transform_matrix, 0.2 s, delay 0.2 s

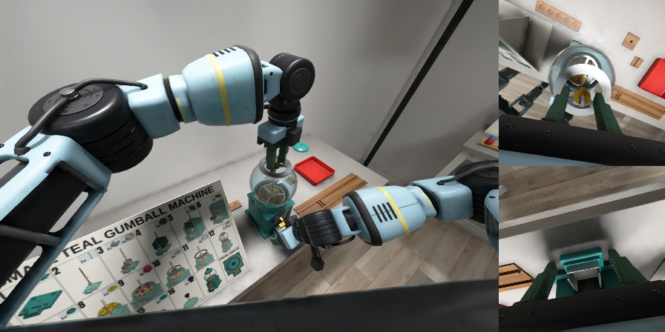R 371 -148 20, 37 20 -91, -46 89 0, 82. L 450 -107 283, 0 0 -100, 63 -78 0, 39. Base. Camera 115 -7 576, 74 -6 -67, -8 -100 0
right matrix: -0.804 -0.463 0.374 0.371 -0.419 0.886 0.198 -0.148 -0.423 0.003 -0.906 0.020; gripper: 0.082
left matrix: 0.776 0.631 -0.001 0.450 0.631 -0.776 0.003 -0.107 0.001 -0.003 -1.000 0.283; gripper: 0.039
base: 0.000 0.000 0.000

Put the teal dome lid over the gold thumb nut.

right matrix: -0.803 -0.464 0.374 0.369 -0.420 0.886 0.197 -0.149 -0.423 0.001 -0.906 0.024
left matrix: 0.776 0.631 -0.001 0.450 0.631 -0.776 0.003 -0.107 0.001 -0.003 -1.000 0.294
